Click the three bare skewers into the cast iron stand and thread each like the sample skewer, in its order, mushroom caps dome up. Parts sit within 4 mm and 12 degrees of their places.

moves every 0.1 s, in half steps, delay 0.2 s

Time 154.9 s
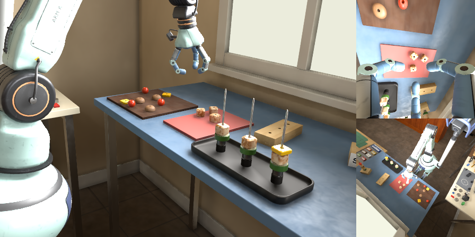C520 R512559525516598508596483521049t500468633i528516633m472516633e448471460

R462540597499520511500
R460540596497520510500
R460542596497520510500
R460542596497520510500
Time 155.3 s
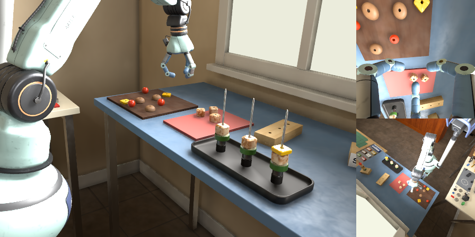C520 R503568546509600504599491505049t500468633i528516633m472516633e452482476

R464540593497520510500
R467534582498516508500
R472526567500510504500
R480516546501504503500
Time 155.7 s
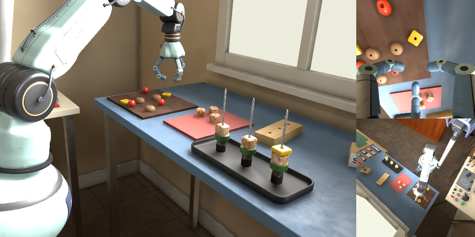C520 R495575565503600500600498492049t500468633i528516633m472516633e454495489

R490508526
R497504512
hold
R500500500
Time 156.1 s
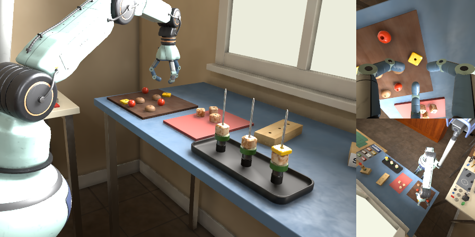C520 R490579576500600500599500487049t500468633i528516633m472516633e453506498

hold
hold
R500520500
R502540501
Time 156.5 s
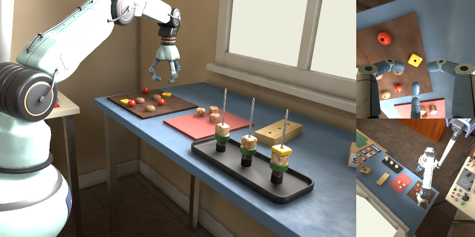C520 R490580576500600500599500487049t500468633i528516633m472516633e453505498

R503548499
R501544498
R500536500
R500530500
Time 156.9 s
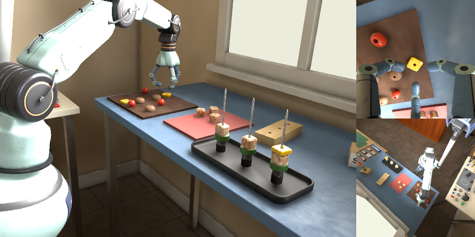C520 R491588576500600500599500487049t500468633i528516633m472516633e454508499

R500524500
R500516500
R500508500
hold
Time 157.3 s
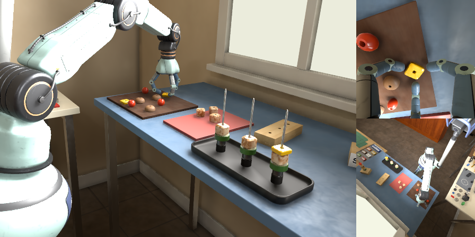C520 R491594576500600500599500487049t500468633i528516633m472516633e454510500

hold
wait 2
Rt500505499i496498499m504498499
hold
hold
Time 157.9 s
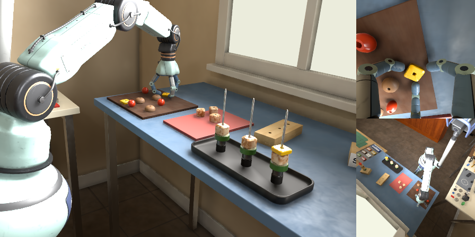C520 R491595576500600500599500487049t500468633i528516633m472516633e455510500

Rt500501500i496498500m505497500
Rt500507500i496498500
Ri496498500m504497500
Rt500505500i496498500m505497500
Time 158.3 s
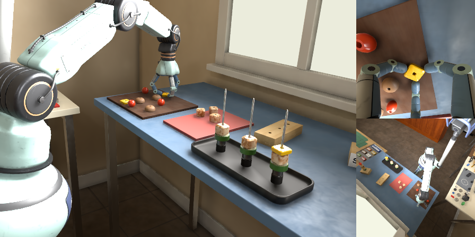C520 R491595576500600500599500487039t500472632i524514632m477514633e454510500

Rt500499499i497498498m504498498
Rt500501498i493496496m507496496
Rt500504496i490495494m510495493
Rt500505497
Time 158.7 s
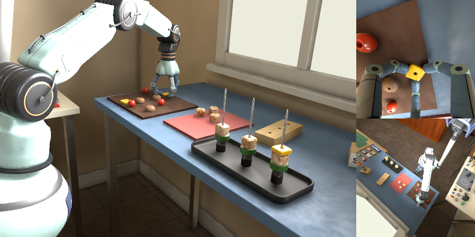C520 R491594576500600500599500487033t500476632i522512633m479512633e454510500

hold
Rm509496495
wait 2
R503472493500494500500
R507446481500490500500
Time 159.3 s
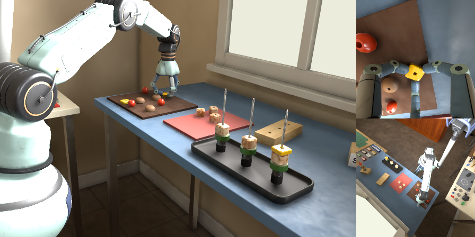C520 R491595576500600500599500487033t500476631i522512632m479511632e454510500

R519442451500488500500
R531452422500488500500
R538460407500486500500
R539464406499486502500
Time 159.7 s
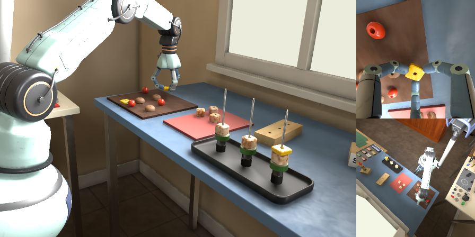C520 R494585568500600500600500495033t500476631i522512632m479511632e455498491

R539464406499486502500t500504499i490497495m510497495
R539464406498486499500
R539464406498486499500
R537464405497486501500
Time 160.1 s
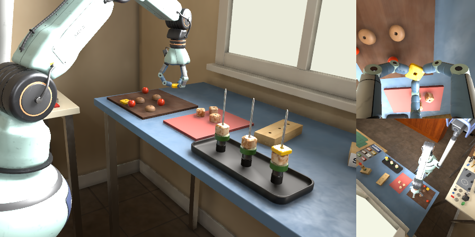C520 R502577548500600501600500506032t500476632i522512632m479512632e456485477

R538466407499486502500
R539466406499486502500
R539464406498488499500
R539464406498488499500
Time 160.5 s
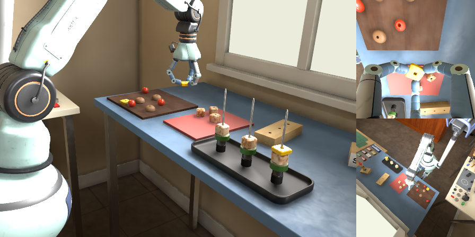C520 R511569527500600501599500517032t500477632i522512632m479512632e455477464

R538464407497486501500
R539466406497486501500
R538466407498486499500
R538464407498486499500t500503498i489497494m510498494
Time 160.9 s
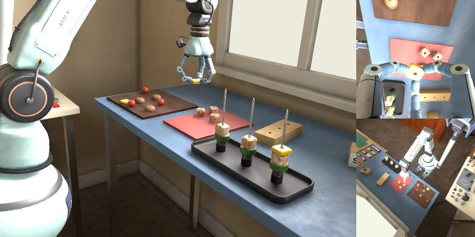C520 R518562508500600501597500525032t500477632i522512632m479512632e454473456

R538466407498486499500
R539468406499488502500
R540468404500488500500
R540472404498486499500
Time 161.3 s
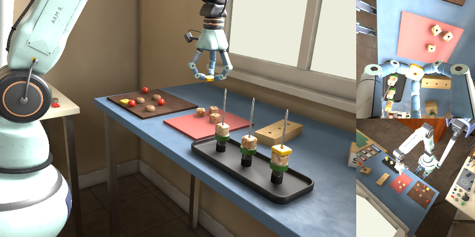C520 R527554488500600501593500536032t500477631i522512632m479512632e452470448

R540478404498486499500t500502499m511497495
R540482404497486501500
R540486404497486501500
R541488402498486499500
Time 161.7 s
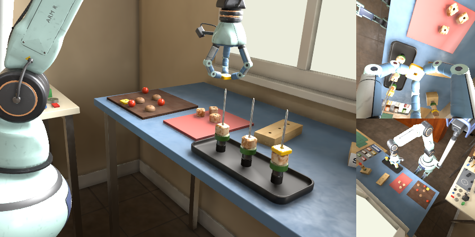C520 R537548464500600501589500546033t500477631i522512632m479512632e455470441

R542490400498486499500m511498494
R538492403498488499500
R533500418500492500500
R526506437500494500500
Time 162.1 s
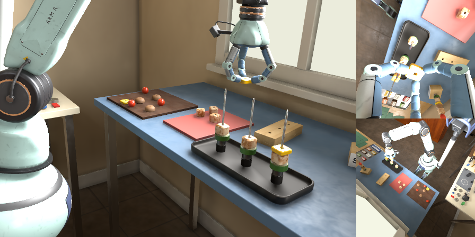C520 R546545442500600500583500556033t500477631i522512632m479512632e461472436

R517508460
R509506478
R504504491
R502502496498500499500
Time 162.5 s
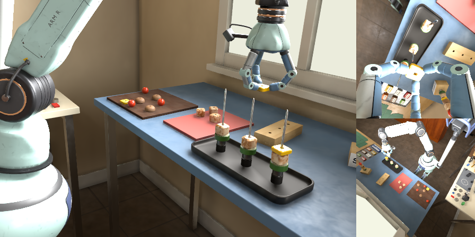C520 R551546430500600501581500559033t500477631i522512632m479512632e464474433

R500500500t500502500i489497493
hold
hold
Rm512498494
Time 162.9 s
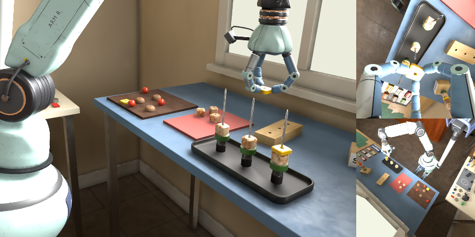C520 R551546429500600500581500559033t500477631i522512632m479512632e465475433

hold
Ri489497494
R497502501500502500500
R484506506500508500500
R473512509500514500500
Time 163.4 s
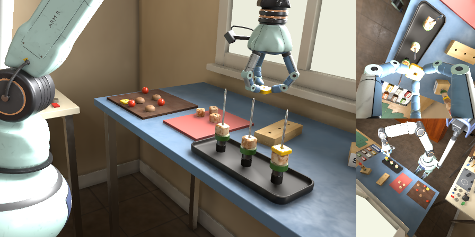C520 R551546429500600500581500559033t500477632i522513632m479512632e465475433

R478516509500510500500
R488518506500506500500
R497520501
R500524500
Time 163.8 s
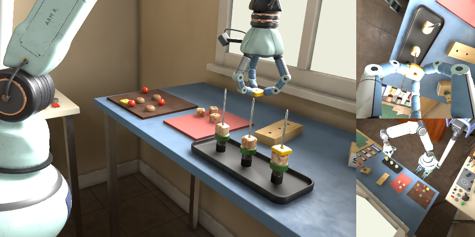C520 R547549430500600500585500553033t500477632i522513632m479512632e461472433

R498530499504500495500
R498536499509500486500
R498538499513500477500
R496538500518500471500
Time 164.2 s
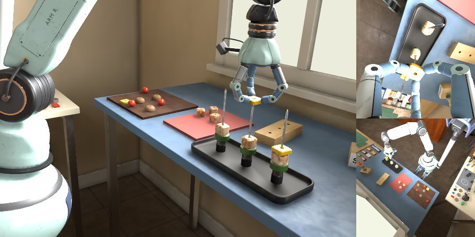C520 R547555431503600502586497552033t500477632i522513632m479512632e460472433

R496538500521498466500t500501499
R496538500521500466500i489497494m511498494
R497540501520500468500i490497495
R498538499517500470500i489497494
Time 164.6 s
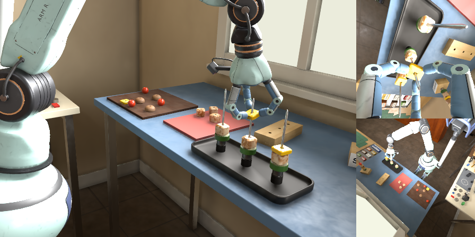C520 R547564431525596516582471550032t500477631i521513631m480513632e452467432

R497540496510500480500t500503499i490496495m509496495
R497540496503500493500
R499528497i490496495
hold
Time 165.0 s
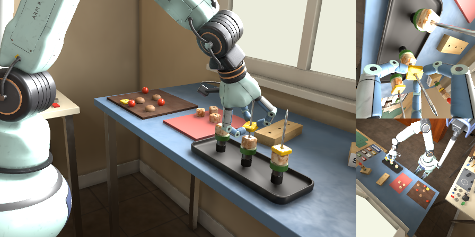C520 R547571431541588525575453546032t500476632i520513631m482515631e451467431

hold
Ri492497496m505495497
Rt500501500i497499499m502498499
Rt500499500i501500500m499501500
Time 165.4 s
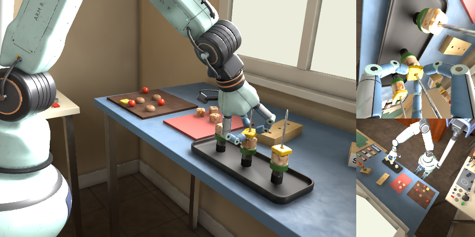C520 R547574431541588525575452546032t500477631i521514632m482515632e453468431

Rt500496500i503501500m497502500
Rt500494500i504502500m495503500
Rt500492501i506503501m492502501
Rt500494502i505502501m493501502
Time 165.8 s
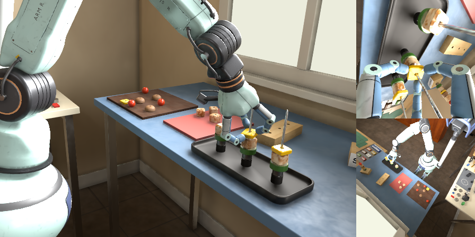C520 R547574430541588525575452546036t500474631i522514632m480516632e453468431

Rm495499502
Rm497499501
hold
hold
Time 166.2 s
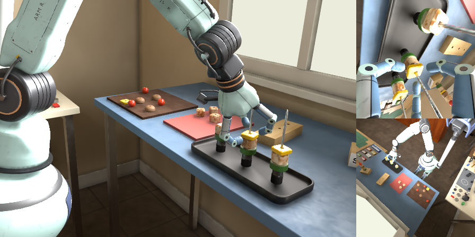C520 R547574430541588525575452546049t500467633i528517633m472517634e453468431

hold
R491484496
R479468488
R467464482
R460470476
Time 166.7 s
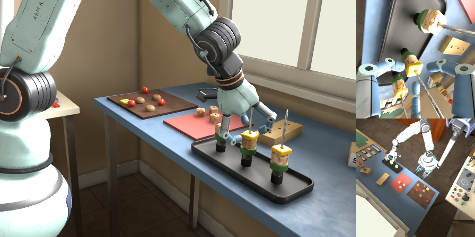C520 R545571429541588525575452546049t500467633i528517633m472517634e450466431

R466478479
R476488486
R490494493
R496498498
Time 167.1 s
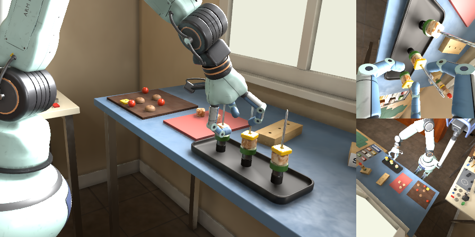C520 R538566425541588525575452546049t500467633i528517633m472517634e444464431

hold
hold
Rt500506499i495497499m505497499
Rt500512499i490494499m510494499
hold
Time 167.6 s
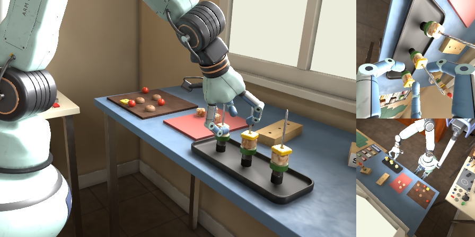C520 R537565425541588525575452546048t500468633i527516633m473516633e442463431

Ri490494500m510494500
Rt500504500i496497500m505497500
Rt500503500i496497500m504497500
hold
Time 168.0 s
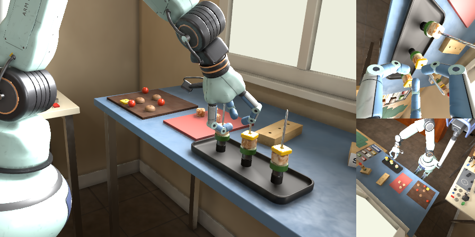C520 R537565425541588525575452546025t500479633i517510633m483510633e442463431

Rt500503500
Rt500502498i495497497m506497497
Rt500502500i499500500m501500500
Rt500503498i495497497m505497497
Rt500501501i502501501m498501501
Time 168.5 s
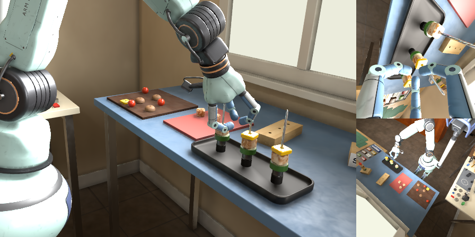C520 R537565425541588525575452546014t500483632i512507631m488507632e442463431

Rt500500501i502501501
hold
hold
Ri501501505m498501505
Ri507504507m493504507
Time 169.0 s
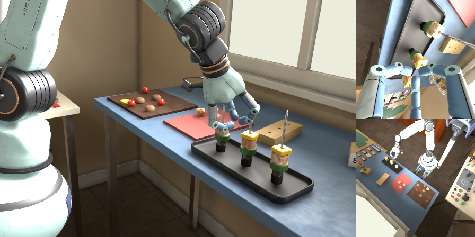C520 R537565425541588525575452546016t500484633i514508632m487508632e442463431

Rm493504506
Ri508505506m492505506
Ri507504505m493504505
Ri506503505m494504505
Ri506503505m494503505
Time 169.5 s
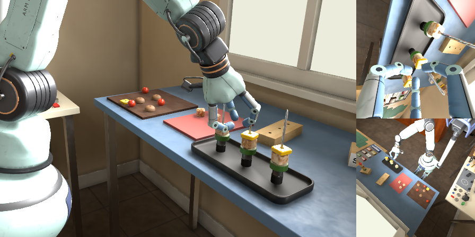C520 R537565425541588525575452546028t500484633i522513640m478513641e442463431

Ri505503504m495503504
Rm497502502
hold
hold
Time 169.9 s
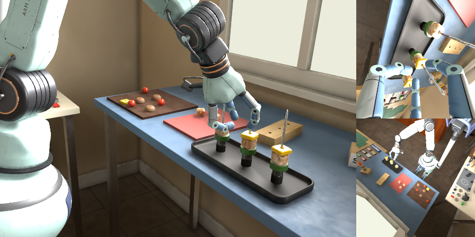C520 R537565425541588525575452546039t500484633i529517646m471517647e442463431

hold
R503506495499490502500
R503512488496480505500
R505516485495474506500
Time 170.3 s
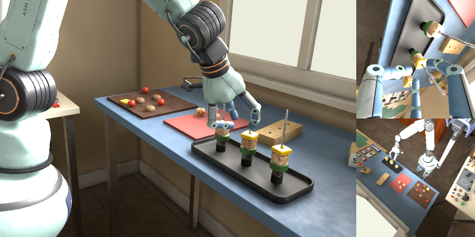C520 R537565425540588525575452547040t500484633i529517647m470517647e443464431

R505516485494468508500
R506516487494466508500
R510516494495468506500
R520520510496480505500
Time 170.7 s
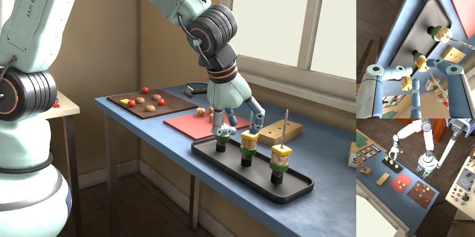C520 R538568422531591529567458561040t500484633i529517647m470517647e449466429

R529524527
R527520531
R521512526
R512504512
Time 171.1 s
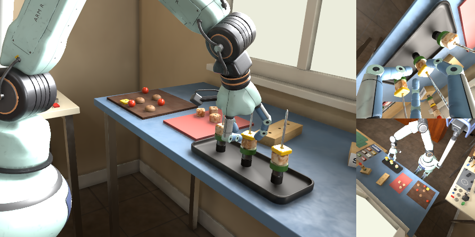C520 R542573424524592530558462572040t500484633i529517647m470517647e456469427

hold
R500500500
hold
Ri497498501m503498501
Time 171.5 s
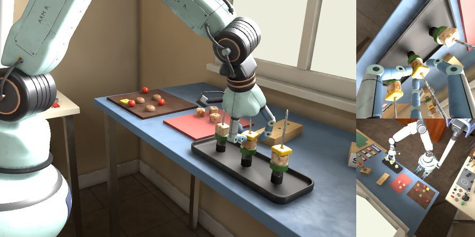C520 R545575427524592530558462572040t500484633i529517647m470517647e459471428

hold
hold
Ri496498500m504498500
Ri496497500m504497500
Ri496497499m504497499
